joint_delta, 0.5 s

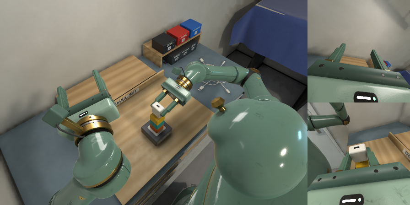R joints 54 65 -36 131 -76 51 -50, 422 -110 198, 14 94 -31, 99 -15 0, 43. L joints 83 17 -24 134 67 -115 87, 512 88 438, 90 -45 0, -43 -87 22, 77. Torso joints 235. Base. Camera 207 201 737, 37 -48 -80, -78 -62 1

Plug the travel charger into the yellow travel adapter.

R494502490499489501493490 L500499499499499501499500 B500500500
